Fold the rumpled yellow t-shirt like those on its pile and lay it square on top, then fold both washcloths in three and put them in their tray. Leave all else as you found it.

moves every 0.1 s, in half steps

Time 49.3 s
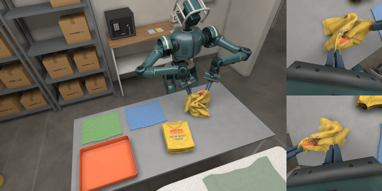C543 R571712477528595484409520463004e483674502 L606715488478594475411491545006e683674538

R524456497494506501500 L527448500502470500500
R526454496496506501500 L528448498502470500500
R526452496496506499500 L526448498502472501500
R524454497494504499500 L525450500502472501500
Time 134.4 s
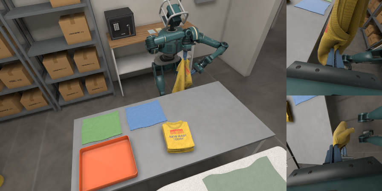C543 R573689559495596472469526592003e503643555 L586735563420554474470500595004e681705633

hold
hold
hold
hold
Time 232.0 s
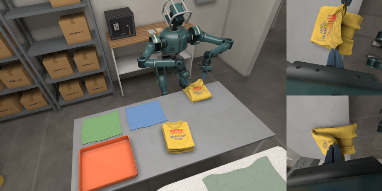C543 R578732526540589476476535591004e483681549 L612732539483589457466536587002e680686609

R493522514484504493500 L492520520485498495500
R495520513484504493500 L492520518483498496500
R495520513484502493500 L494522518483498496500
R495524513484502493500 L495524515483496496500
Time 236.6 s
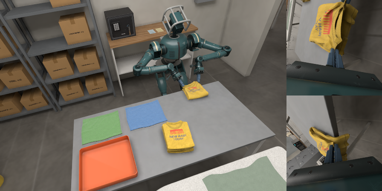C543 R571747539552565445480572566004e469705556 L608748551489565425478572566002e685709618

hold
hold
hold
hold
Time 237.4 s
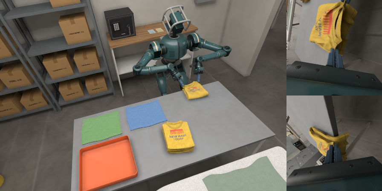C543 R571747540553565445479572566004e469705556 L608748551489565425479572566002e684709618

hold
R501492498 L502492500
R503482495 L503482495
R504476493 L503474493
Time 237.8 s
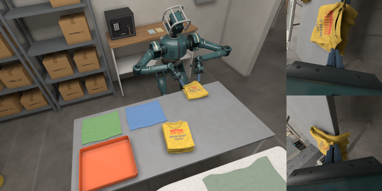C543 R572746539553565445479572566004e469704556 L608746551489565425479572566002e685708618

R504472491498498500500 L502472491
R505468487 L503468487
R506468482 L505464485
R506466482 L504462483
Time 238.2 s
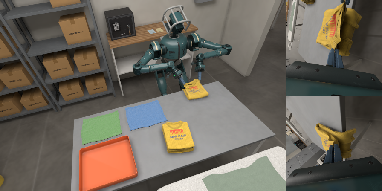C543 R573739536553565445479572566004e470701555 L609739548489565425479572566002e685704617

R508464480500500502500e507472494 L504462481
R507462476502500501500e509470494 L503462479502500501500
R508462473504500501500 L504460474504500501500
R509460469504500501500 L507460468506500501500
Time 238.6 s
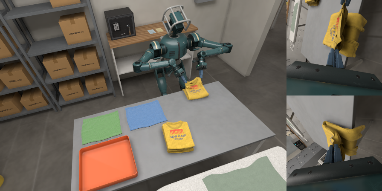C543 R575731531552567447478571567004e471695554 L609730543489567426478571567002e684699615

R512458464504500501500 L512458462504500501500
R513460460504500501500 L513460460504500501500
R515462458504500501500 L513460460505500503500
R514464456507500503500 L515462458507500503500
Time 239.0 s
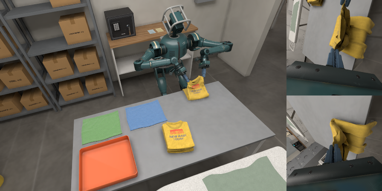C543 R578722523551569449477568570004e474690553 L612721535488570429477567570002e682694613

R512466454507500503500 L516462455507500503500
R511468452507500503500 L514462454507500503500
R511470452509500502500 L514464454507500503500
R514472454509500502500 L514468454507500503500
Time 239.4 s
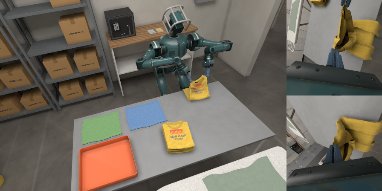C543 R580715512550573454476563574004e480687551 L616713525486574434476563574002e679690608

R516476453507500503500 L514472454507500503500
R518478453507500503500 L516474455507500503500
R516482455507500503500 L515476458507500503500
R515482460507500503500 L513480460506500501500
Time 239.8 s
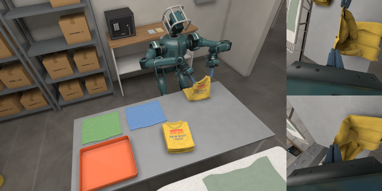C543 R584710503549577458475558577004e488685549 L618707516485577438475558577002e674687603

R511482460504500501500 L513484460506500501500
R510486463504502501500 L512486462507500503500
R510488465507502503500 L512486464507500503500
R511490469 L511488469504500501500
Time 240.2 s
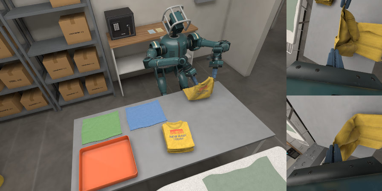C543 R587706493547580462474553581004e496683547 L622703506483580443474553581002e668685598

R512490473502500501500 L510490473504500501500
R509492477504500501500 L509492477
R506492480 L508492480502498501500
R504496489 L503496487
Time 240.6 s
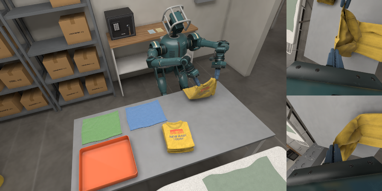C543 R589705489546581465473551582004e503682547 L623702501483581444474551582002e664683594

R501498496500500500500
hold
hold
hold
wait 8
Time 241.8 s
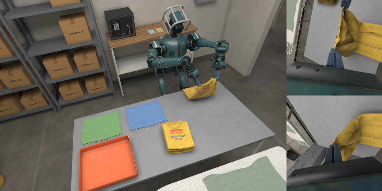C543 R589704488546581464474551582004e503682547 L624702500483581445473550582002e664683594

hold
R501496496 L505496495
R502490489 L507492486498502499500
R504488483498500499500 L506488480
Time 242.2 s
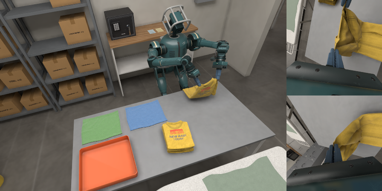C543 R589703486547581465474551582004e504681547 L625701499483581444474551582002e663683593

R506488480494500499500 L505484476495500497500
R506486480494500499500 L507484476493500497500
R508486480496500499500 L508488480493500497500
R506486482496500499500 L508488482
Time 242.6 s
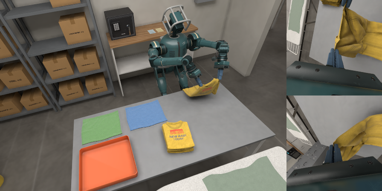C543 R591700481547579461474554580004e508680547 L626697493484579441475555580002e660682592

R505488487496500499500 L505490487498500499500
L501494494
R501498498 L500498498498500500500
hold
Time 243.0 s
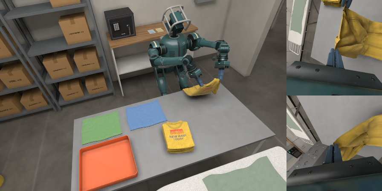C543 R591699480548578460474556579004e510679547 L626696492484578440475556579002e658681591

R500500500
hold
hold
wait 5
R498492500 L500494500
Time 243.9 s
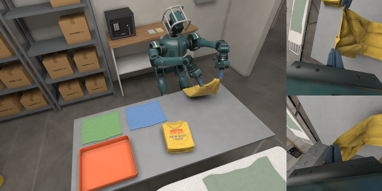C543 R591699480548578460474556579004e510679547 L626696492484578440475556579002e658681591

R497484503498500499500 L500486500498500499500
R499478504 L499476502
R499474504498500499500 L497472503496500499500
R499472504496500499500 L497470503496500499500
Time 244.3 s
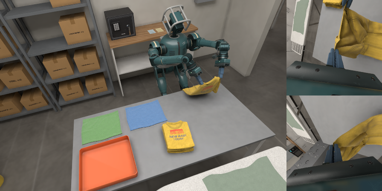C543 R591695481548577459475557578004e509678547 L626692492485577438476558578002e658679591

R499470504495500497500 L499468504496500499500
R499470502495500497500 L499470504496500499500
R497474503496500499500 L499476504496500499500
R497480505496500499500 L499480502
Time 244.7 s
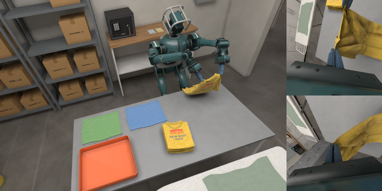C543 R590689481549575456476560576004e508675548 L626686493485576436476560576002e658676592

R499482504 L500482502498500499500
hold
hold
hold
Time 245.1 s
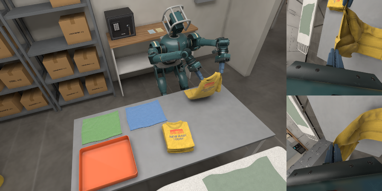C543 R590686482550574455476561575004e507674548 L626683493486575435477561575002e658675592

hold
hold
hold
hold
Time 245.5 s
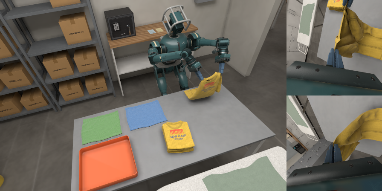C543 R590686482550574455476561575004e507674548 L626683493486575435477561576002e658675592

hold
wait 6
R496506499 L492502500500500502500
R489514498 L484506500
R482522494502500501500 L476510502502500501500
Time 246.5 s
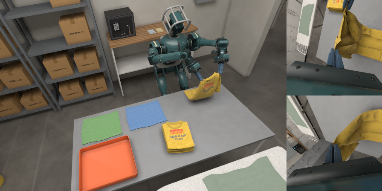C543 R589688482550575455476561575004e506675548 L623684493485575435476561576002e657675592

R478526493504500501500 L474512502504500501500
R476528495504500501500 L470516503504500501500
R477530497504500501500 L468518503504500501500
R474532496505500503500 L468518503504500501500
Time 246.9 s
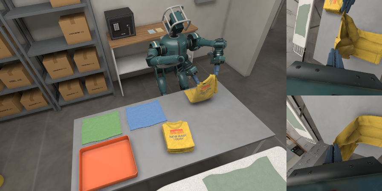C543 R584694481549576458476559577004e502678547 L618687494485577438475558577002e655676590

R474532494505500503500 L470518503504500501500
R476530493504500501500 L469516501504500501500
R479526497504500501500 L473514500504500501500
R481522498 L478512501502500501500
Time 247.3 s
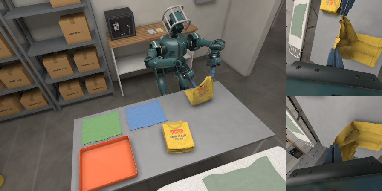C543 R578701479548579460475555579004e498682547 L611691494484579440475555579002e652677588

R485518497502500501500 L484508502502500501500
R491510498 L492504500
hold
hold
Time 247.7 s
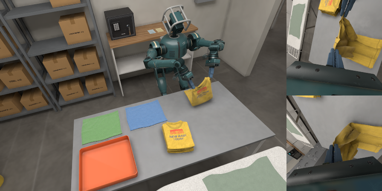C543 R577703479547579461474555580004e496683547 L609692494484579441474554580002e651677588

hold
hold
hold
hold
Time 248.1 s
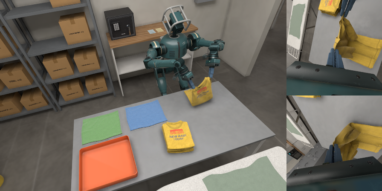C543 R577703479547579461474555580004e496683547 L609692494484579441474554580002e651677588

hold
hold
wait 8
R504506491 L506508492
R510512483 L514516482
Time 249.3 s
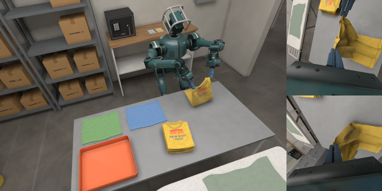C543 R577703478547579461475555580004e497683547 L609693494484579441474555580002e651677588

R514516480 L515520478
R512516483 L514518480
R509512488 L512518483
R506508492 L513518487
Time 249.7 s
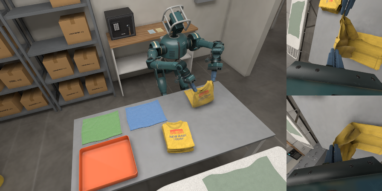C543 R580707475547579461474554580004e502684546 L613697489484579441474554580002e649680586

R502500501 L510514491
R499494515498498500500 L506508501498500500500
R497488531e469490507 L505504521
R497488542498500499500 L507502539498500499500
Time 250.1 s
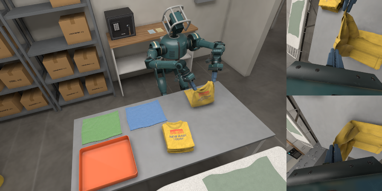C543 R580705479548578460474556579004e499683547 L615699491484578440474555579002e653681588

R496492546 L505502548498500499500
R496498546498500499500 L503504547498500499500
R496502546 L500510545498500499500e542500529
R496506546498500499500 L500514543496500499500
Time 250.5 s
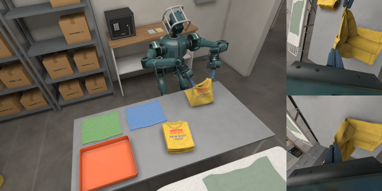C543 R579705489548577458475558578004e491683548 L615701501485577437475558577002e663682594

R497508548496500499500 L498514544496500499500
R497510550496498499500 L498518544496500499500
R497512548496498499500 L496520546496502499500
R496514546496500499500 L496520546496502499500
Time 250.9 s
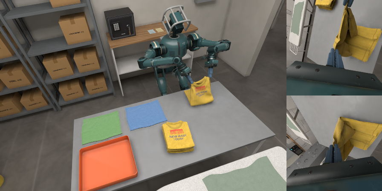C543 R578707500549575456475561575004e483684550 L614705512485574434476562575002e671685600

R496518544496500499500 L496524546496500499500
R496522544496500499500 L496526546496500499500
R497528542496500499500 L496530546496500499500
R499532539496500499500 L498534544497500497500
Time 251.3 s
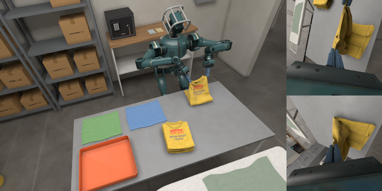C543 R577713510550572453476564573004e478686552 L613711522486572432477565573002e677688606

R498536537495500497500 L497536540497500497500
R496536538495500497500 L495536538496500499500
R496536534496498499500e483512506 L494538536496500499500
R497538531496500499500e487510505 L495540532496500499500
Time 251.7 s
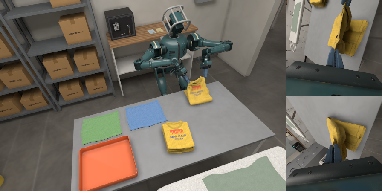C543 R577721518551570450477567570004e474690553 L612719530487569429477567570002e681692610

R498538527496500499500 L494542526496500499500
R495538524496500499500 L495540522496500499500
R495538522496500499500 L494538520496500499500
R494538520496500499500 L494538520498500499500
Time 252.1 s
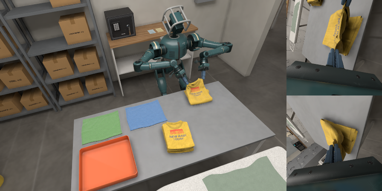C543 R576729523552568448478570568004e472694554 L611728535488567427478570568002e683697613

R495538515496500499500 L496538519498500499500
R495536513 L498538517496500499500
R497534513498500499500 L497536515
R499532513498500499500 L496534511498500499500e501514504
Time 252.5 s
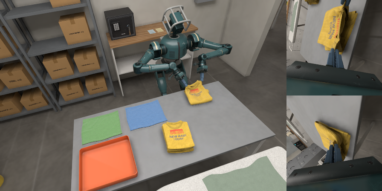C543 R575737526553566446479572566004e471698555 L610736539488566425478572566002e683702615

R500530510498500500500 L497532507e500510502
R500526508 L499530506
R499526506 L501530504
R499522504 L500524502
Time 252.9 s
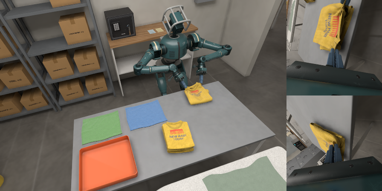C543 R575743528552566446479572566004e471702555 L610743540489565425479572566002e683705615

R499522502 L500522502
R498518500 L500518502
L502510500
hold
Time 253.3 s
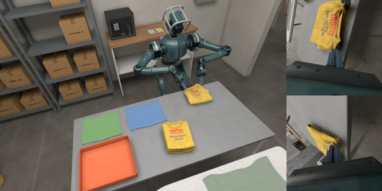C543 R574746528552566446478572566004e471704555 L610746540489565425479572566002e683707616

hold
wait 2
R499502504 L497500507
R496502509 L495502513
R495502513 L494504518
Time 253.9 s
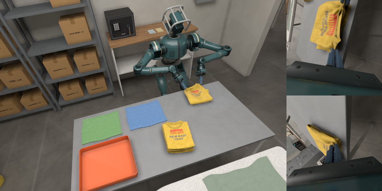C543 R574746529552566446479572566004e470704555 L610746542489565425479572566002e684707616

R495502515 L492504520
R494502518 L493504522
R495502522e494498501 L493504524
R495502522e496496501 L492502527
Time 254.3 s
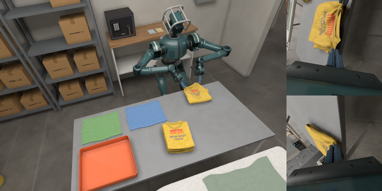C543 R573747533552565446479572566004e469705556 L608747546489565425479572566002e684709617

R492502520 L492502527
R492502518 L491504525
R494502518 L493504522
R495502515 L494504518
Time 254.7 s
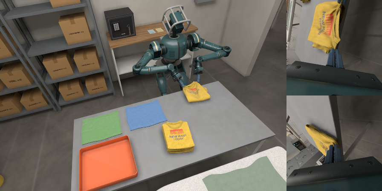C543 R571747537552565446479572566004e468705556 L607748551489565425479572566002e684710617

R496502511 L495504513
R499502504 L496502507
L499500502
hold
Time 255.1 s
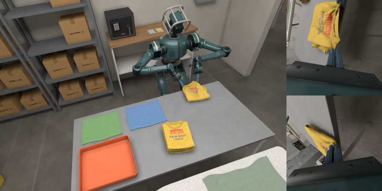C543 R571747539552566446478572566004e468705557 L606748554489565425479572566002e684711617

hold
hold
R502498500500500498500 L503488497
R504496501 L506478492500500498500
R504494501 L507476488e506476499
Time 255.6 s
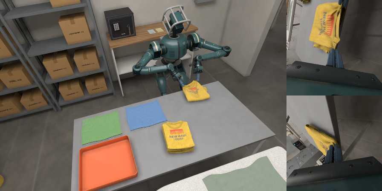C543 R571747539553565446479572566004e468705556 L607746553489565425479572566002e684709617

R504494501 L510478483
R506496499 L512486481
R507498496 L512494479
R505504497 L509504477
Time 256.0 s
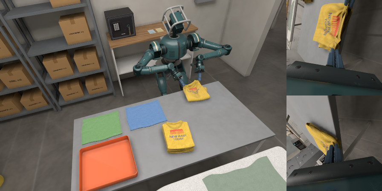C543 R572746539553565446479572566004e470705556 L609743550489566425479572566002e685706618

R501506498 L507514478
R500506498 L506520482
R500506498 L506518488
L503512495
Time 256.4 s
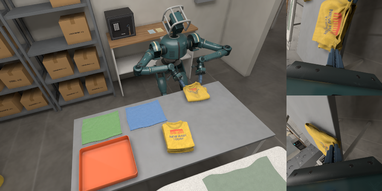C543 R573747538553565446479572566004e470706556 L610746545489565425479572566002e685707618

L501504498
hold
hold
R502490500 L501490496
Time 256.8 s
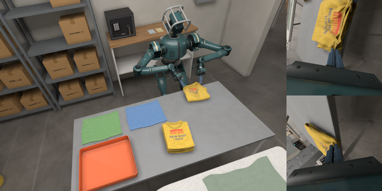C543 R573747538553565446479572566004e470706556 L611746545489565425479572566002e685708618

R501480498 L502482489
R501474496 L501476485
R502474491 L501474485
R504470491 L501470485
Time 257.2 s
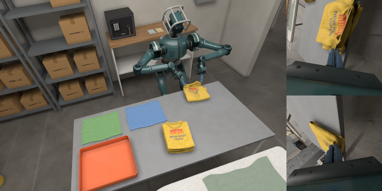C543 R573742537553565446479572566004e470703555 L611741542489565425479572566002e684705616

R504466491 L500466484
R502460489500500502500 L498464484
R499460486e501468498 L500460484e498474492
R499458480502502501500 L500456482500500502500e498470492
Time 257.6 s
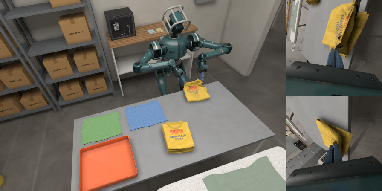C543 R574733534552566446478572567004e470698555 L611732538489565425479572566002e683701614

R498456474504500501500 L496452482502502501500
R499458469506500501500 L495452481504500501500
R499458467506500501500 L497450478504500501500
R500456463505500503500 L498448476504500501500
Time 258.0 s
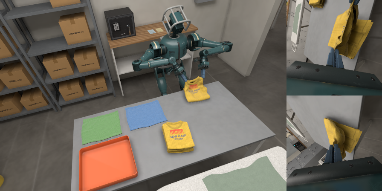C543 R573723527551569449478568570004e470692555 L610721533488568427479570568002e681694611

R497458460505500503500 L498446476505500503500
R493460454506500501500 L495450470505500503500
R491460451506500501500 L492452465506500501500
R490468449507500503500 L489454460506500501500
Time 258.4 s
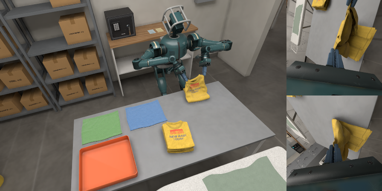C543 R572714516550572452477564573004e471688555 L609710526487571431477566572002e677688607

R492474448507500503500 L489458460507500503500
R494480448505500503500 L490462457507500503500
R492484448505500503500 L492466455507500503500
R492486446506502501500 L491470453505500503500
